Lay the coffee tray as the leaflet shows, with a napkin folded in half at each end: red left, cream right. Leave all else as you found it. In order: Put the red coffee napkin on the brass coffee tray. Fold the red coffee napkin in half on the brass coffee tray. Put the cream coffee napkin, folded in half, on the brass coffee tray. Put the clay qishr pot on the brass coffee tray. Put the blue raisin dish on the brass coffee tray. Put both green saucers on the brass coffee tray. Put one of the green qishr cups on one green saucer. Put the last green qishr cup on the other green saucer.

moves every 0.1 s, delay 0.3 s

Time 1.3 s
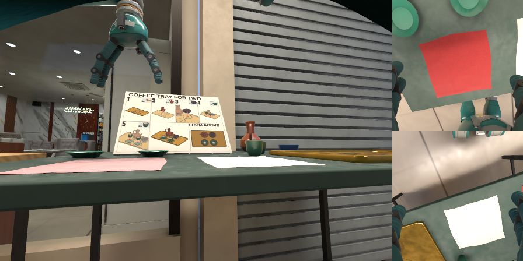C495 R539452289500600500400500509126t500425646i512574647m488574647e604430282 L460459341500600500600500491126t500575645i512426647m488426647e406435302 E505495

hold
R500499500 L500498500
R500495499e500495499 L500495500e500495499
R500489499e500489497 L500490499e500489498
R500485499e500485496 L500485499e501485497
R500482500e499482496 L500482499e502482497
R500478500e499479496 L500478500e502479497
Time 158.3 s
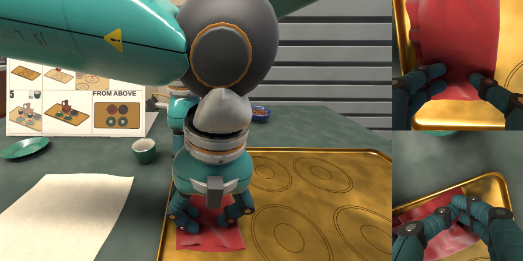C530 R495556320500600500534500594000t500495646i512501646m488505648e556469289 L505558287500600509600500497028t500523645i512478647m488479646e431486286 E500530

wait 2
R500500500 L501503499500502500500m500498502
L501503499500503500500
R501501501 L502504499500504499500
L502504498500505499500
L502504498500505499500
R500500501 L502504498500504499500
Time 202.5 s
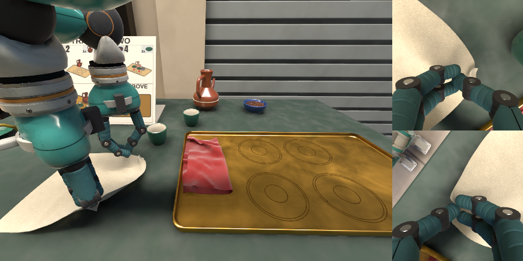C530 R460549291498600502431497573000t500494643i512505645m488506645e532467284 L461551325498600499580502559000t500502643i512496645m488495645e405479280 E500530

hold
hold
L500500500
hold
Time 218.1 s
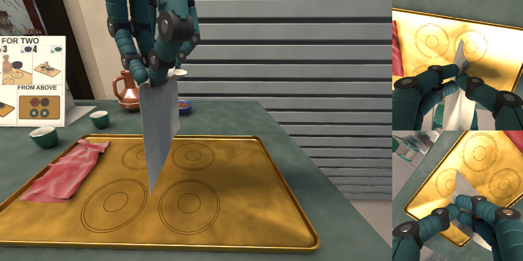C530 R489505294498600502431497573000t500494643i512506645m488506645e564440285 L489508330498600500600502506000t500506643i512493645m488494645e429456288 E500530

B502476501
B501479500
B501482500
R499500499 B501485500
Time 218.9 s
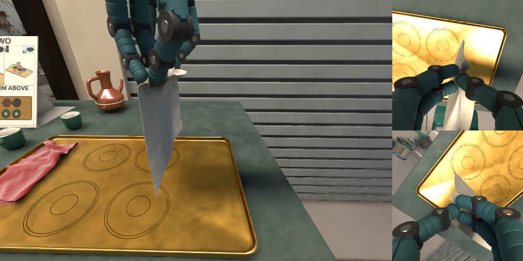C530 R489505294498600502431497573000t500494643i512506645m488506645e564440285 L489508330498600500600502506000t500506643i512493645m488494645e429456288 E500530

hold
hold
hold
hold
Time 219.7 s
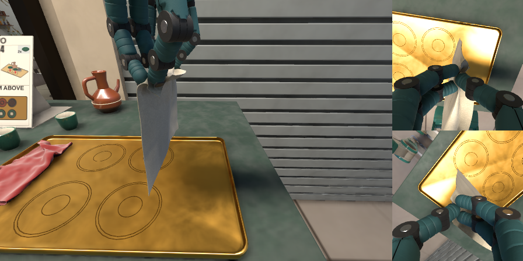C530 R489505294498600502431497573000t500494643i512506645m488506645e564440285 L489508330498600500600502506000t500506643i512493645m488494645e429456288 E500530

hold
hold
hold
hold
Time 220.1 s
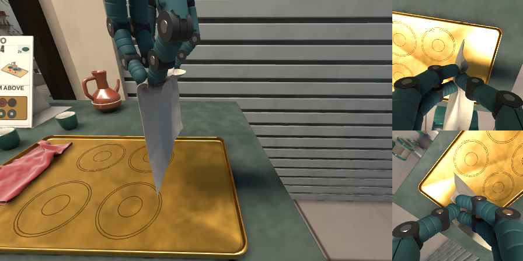C530 R489505294498600502431497573000t500494643i512506645m488506645e564440285 L489508330498600500600502506000t500506643i512493645m488494645e429456288 E500530

R503501500 L502501500
R507501500 L506502500
R512503499 L511504500
R516504499 L515505500
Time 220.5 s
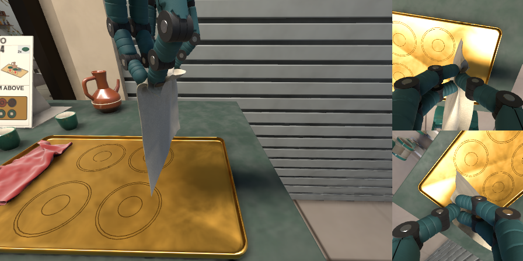C530 R489505294498600502431497573000t500494643i512506645m488506645e564440285 L489508330498600500600502506000t500506643i512493645m488494645e429456288 E500530

R521505499 L518507499
R525505498 L521508498
R527505498 L522509499
R526505499 L522508500
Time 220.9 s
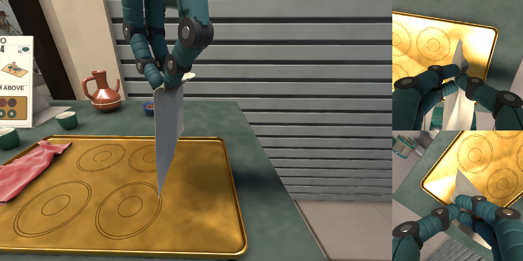C530 R494507294498600502431497573000t500494643i512506645m488506645e569440285 L493509330498600499600502506000t500506643i512493645m488494645e433457289 E500530

R524506499 L521508500
R522507499 L519509499
R519508500e516501495 L516510499
R515508500 L514510499
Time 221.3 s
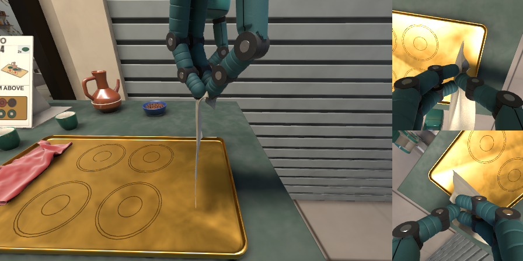C530 R505509293498600502431497573000t500494643i512506645m488506645e580441283 L503513330498600499600502506000t500506643i512493645m488494645e442459289 E500530

R510509500 L511510499
R507510499 L507510500
R503511499 L504511500
R500511501 L500511500
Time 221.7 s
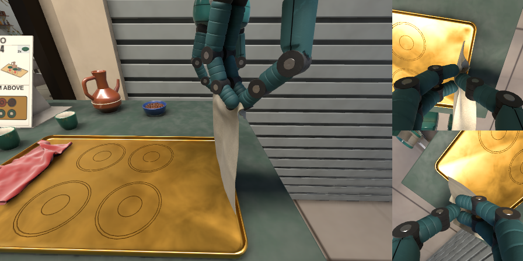C530 R513512293498600502431497573000t500494643i512505645m488506645e588442281 L510517329498600499600502506000t500506643i512493645m488494645e449461289 E500530

R496511501 L496511500
R493512500 L493511501
R491512500 L491511501
R490512501 L488512501
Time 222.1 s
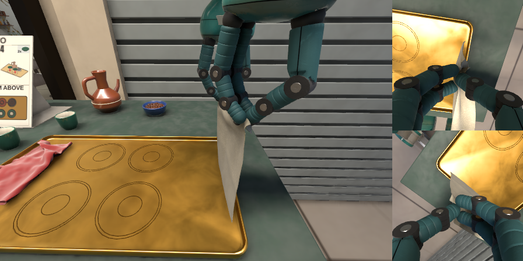C530 R515517293498600502431497573000t500494643i512505645m488506645e589445281 L512522329498600500600502506000t500506643i512493645m488494645e451463289 E500530

R488512500 L486513501
R486513500 L486513500
R485513500 L486513500
R485513499 L486513500
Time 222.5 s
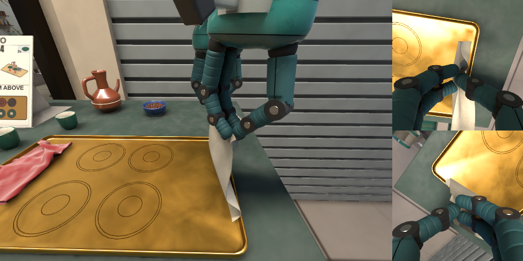C530 R512522293498600502431497573000t500494643i512505645m488506645e585448283 L508527330498600500600502506000t500506643i512493645m488494645e447466289 E500530

R486513500 L486513501
R487514500 L487514501
R487515501 L486514500
R486514501e484506503 L486513500
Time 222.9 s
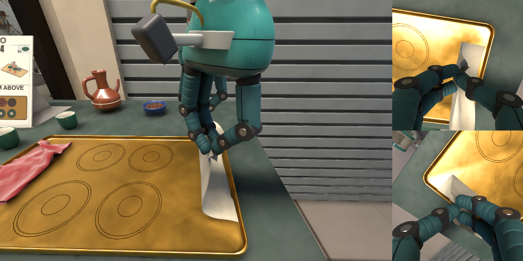C530 R505528293498600502431497573000t500494643i512505645m488506645e579452286 L502533330498600500600502506000t500506643i512493645m488494645e441469289 E500530

R485513501 L486514501
R486513500 L487513501
R488513500 L487513500
R490509501 L489510501
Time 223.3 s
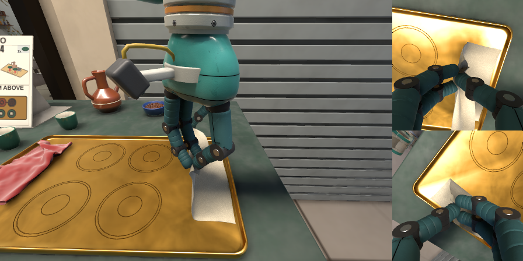C530 R499534294498600502431498573000t500494643i512505645m488506645e572456287 L496539330498600500600502506000t500506643i512493645m488494645e435472289 E500530

R492506500 L492507501
R495505500 L495505500
hold
hold
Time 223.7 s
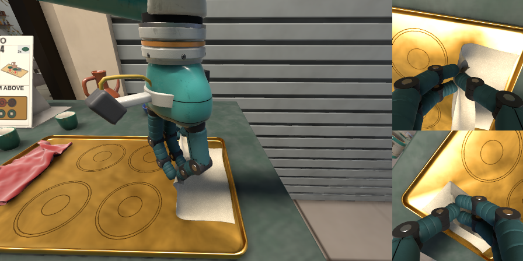C530 R494540294498600502431497573000t500494643i512505645m488506645e566460288 L491545330498600500600502506000t500506643i512493645m488494645e431475288 E500530

L500500500
hold
hold
R502501500 L502501500
R505501500 L505501499
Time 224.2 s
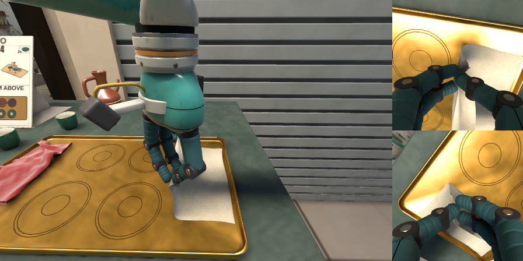C530 R492541294498600502431497573000t500494643i512505645m488506645e565461289 L489546330498600500600502506000t500506643i512493645m488494645e430476288 E500530

R509503500 L509501499
R513505500 L513502499
R514506500 L515504500
R513506500 L514504501
R513508500 L514506500
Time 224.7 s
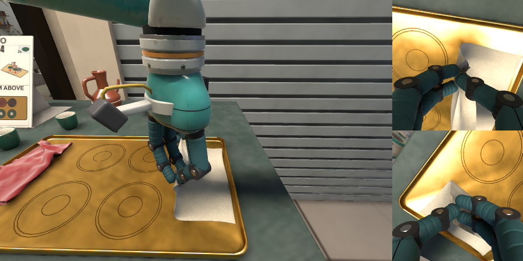C530 R494542294498600502431497573000t500494643i512505645m488506645e567461288 L491546330498600500600502506000t500506643i512493645m488494645e432476288 E500530

R513509499 L514508499
R512510498 L513508499
R511509500 L512508500
R509510499 L511508500
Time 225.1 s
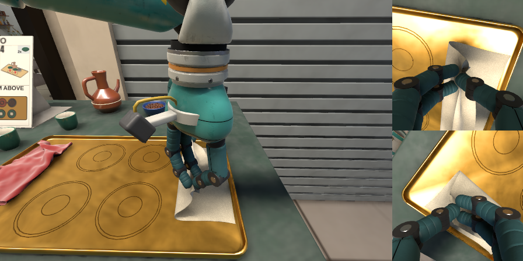C530 R501545294498600502431497573000t500494643i512505645m488506645e572462288 L498548330498600500600502506000t500506643i512493645m488494645e438477288 E500530

R508510498 L509508500
R507510500 L509507500
R506509501 L508507500
R506509500e503501499 L507506500
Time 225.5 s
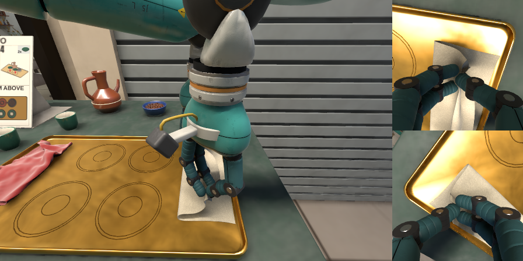C530 R505549293498600502431497573000t500494643i512505645m488506645e576464287 L503552330498600499600502506000t500506643i512493645m488494645e444480288 E500530

R506508499 L506505500
R504505500 L505503500
R503504499 L502503500
R501502500
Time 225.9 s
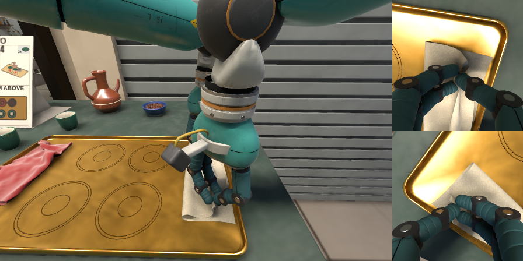C530 R508553293498600502431497573000t500494643i512505645m488506645e578466286 L507555330498600499600502506000t500506643i512493645m488494645e448481287 E500530

R500501500
hold
hold
hold
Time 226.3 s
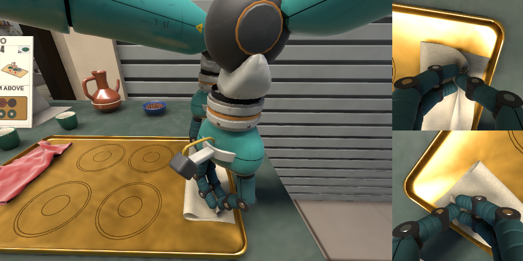C530 R510555293498600502431497573000t500494643i512506645m488506645e579467286 L508556330498600500600502506000t500506643i512493645m488494645e450482287 E500530

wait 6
R501500499 L502500500
L503499500
R502500498 L504499501
R503500498t500505498m500496498 L504499502
R503500497t500503499i500498499m500497499 L504499502t500498499i500503499m500502499
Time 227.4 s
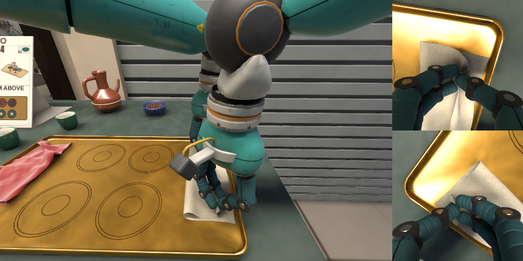C530 R510555293498600502431497573000t500494643i512506645m488506645e579467286 L508556330498600500600502506000t500506643i512494645m488494645e450482287 E500530

R502500497t500496501i500503501m500503501 L504498502t500504501i500498501m500497501
R502500497t500492502i500506501m500506501 L503498501t500507502i500494501m500494501
R502499497t500490502i500508501m500508501 L502498500t500509502i500492501m500493501
R502498498t500491502i500508501m500508501 L503498499t500509502i500492501m500492501
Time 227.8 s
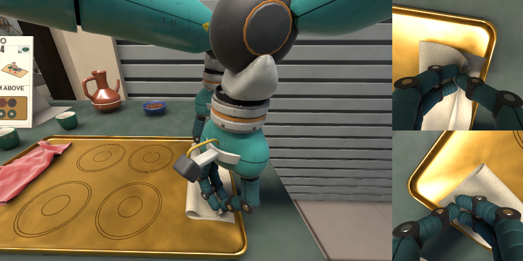C530 R511555292498600502431497573000t500495643i512506645m488506645e580467286 L510556330498600499600502506000t500506643i512493645m488493645e452482286 E500530

R502498499 L504498500t500505501m500495501
R502497499t500495500i500506500m500506500 L503498500t500507500i500494500m500493500
R502497499t500496500i500504500m500504500 L502497500t500504500i500496500m500496500
R501496499t500495500i500505500m500505500 L501495500t500506500i500494500m500494500
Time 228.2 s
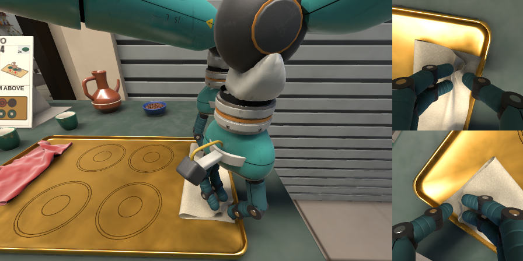C530 R512555291498600502431497573012t500485645i512514646m488514646e581467286 L511555330498600500600502506012t500515645i512486646m488486646e454481286 E500530

R500495499t500496500i500504500m500504500 L501495500i500496500
R500494500 L501494501t500503500i500496500m500496500
R500494500t500498500i500502500m500502500 L501494500t500502500
R500495499 L501495500
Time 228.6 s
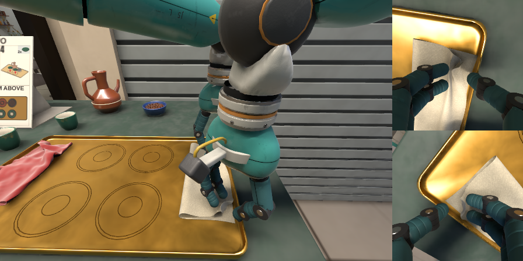C530 R512553290498600502431497573023t500479646i512519646m488519647e582466285 L512553330498600500600502506024t500521646i512480647m488480647e455481286 E500530

R500497499 L500497500
hold
hold
hold
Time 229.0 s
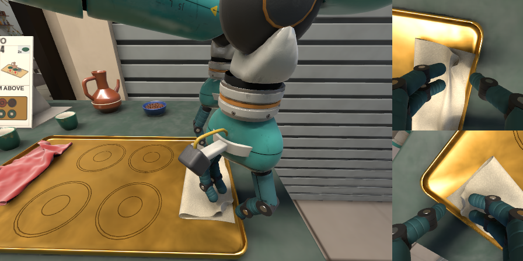C530 R512551290498600502431497573027t500477646i512521646m488522647e583464285 L513551330498600500600502506029t500524646i512478647m488477646e455479287 E500530

R501497501t500499500i500501500m500501500 L499497500t500501500i500499500m500499500
R501493501t500496500i500504500m500504500 L499493500t500503500i500497500m500497500
R502488501 L498488501
R503484502i500504500m500504500 L497485501t500504500i500496500m500496500
R505480503500498500500t500496500i500505500m500505500 L495481502500501500500t500504500i500495500m500496500
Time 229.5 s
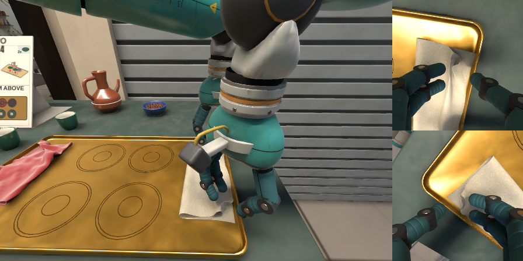C530 R513550290498600502431497573028t500476646i512522646m488522647e583464285 L512550330498600500600502506030t500524646i512477647m488477647e454479287 E500530

R507478504499495500500t500496500 L492479503500502500500i500496500
R510478505499492499500t500493500i500507500m500507500 L489478503500503499500t500506500i500494500m500494500
R513478506499489499500t500496500i500504500m500503500 L487476504500504499500t500503500i500497500m500496500
R513479507499488499500t500493500i500508500m500507500 L486477505500504499500t500508500i500493500m500492500
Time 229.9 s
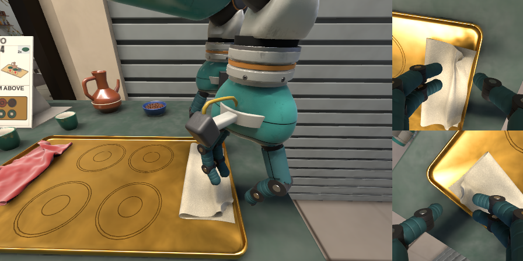C530 R514542291498600502430497571038t500472646i512527646m488527647e585459284 L510542331498600500600502505039t500529646i512472647m488473647e452475288 E500530

R513480507499489499500t500497500i500504500m500504500e509485494 L487481504500504499500t500503500i500497500m500497500
R510486505499492499500t500494500i500506500m500506500 L490486502499504500500t500506500i500494500m500494500
R506491504500495499500 L494490502
R503496502500497499500 L498495501500501500500
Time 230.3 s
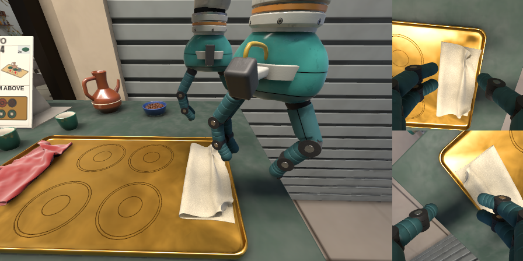C530 R520532294499600500419499558051t500465646i512534646m488533647e590453281 L505532333500600500600500500051t500535646i512467647m488467647e445470289 E500530

L499499500
R500500500500500500500
hold
hold
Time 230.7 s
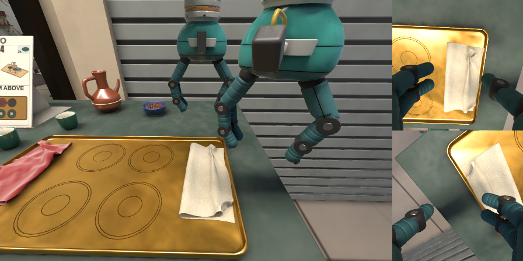C530 R522529295500600500415500553059t500461646i512538646m488537647e593450280 L503529333500600500600500496059t500539646i512463647m488463647e443467289 E500530

B500502500
B501506500
B503510500
B504513499
B504517499
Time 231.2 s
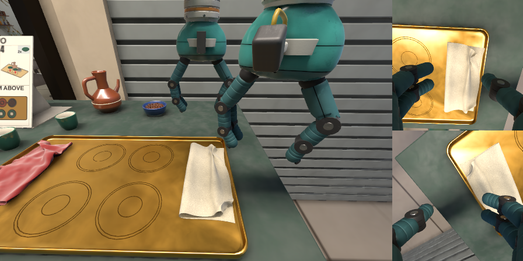C530 R522529295500600500415500553060t500461646i512538646m488537647e592450280 L502529333500600500600500496059t500539646i512463647m488462647e442467289 E500530

B505520499
B506523499
B506526499
B507529499
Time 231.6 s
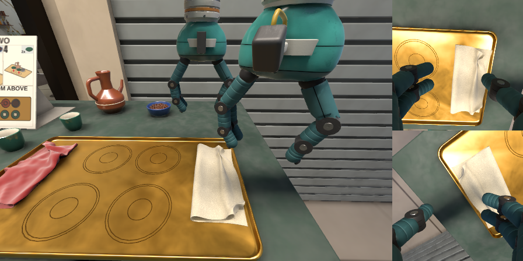C530 R522529295500600500415500553060t500461646i512538646m488537647e592450280 L502529333500600500600500496059t500539646i512463647m488462647e442467289 E500530

B508532499
B508534499
B508535499
B509536499
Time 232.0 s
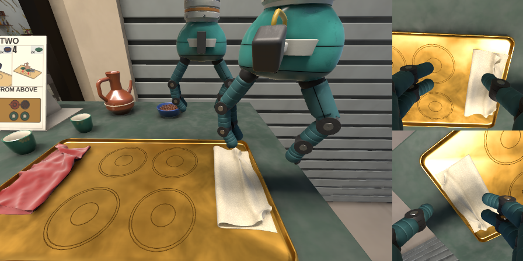C530 R522529295500600500415500553060t500461646i512538646m488537647e592450280 L502529333500600500600500496059t500539646i512463647m488462647e442467289 E500530

B509537498
B509537498
B509537499
B509537499
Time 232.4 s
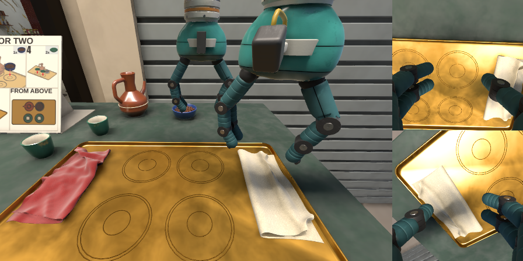C530 R522529295500600500415500553060t500461646i512538646m488537647e593450280 L502529333500600500600500496059t500539646i512463647m488462647e442467289 E500530

B509537499
B509535498
B508533498
B508532499
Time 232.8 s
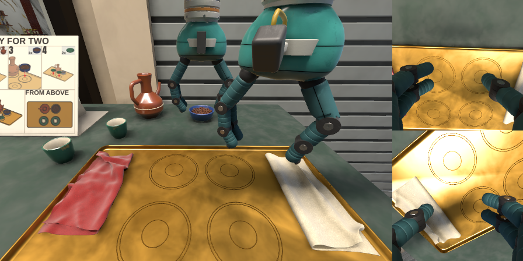C530 R522529295500600500415500553060t500461646i512538646m488537647e593450280 L502529333500600500600500496059t500539646i512463647m488462647e442467289 E500530

B507530499
B507527499
B506524499
B505520499
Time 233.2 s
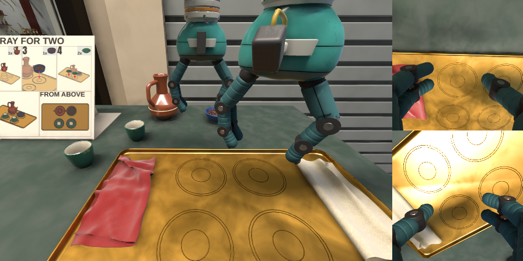C530 R522529295500600500415500553060t500461646i512538646m488537647e592450280 L502529333500600500600500496059t500539646i512463647m488462647e442467289 E500530

B504517500
B503514500
B502510500
B502506499
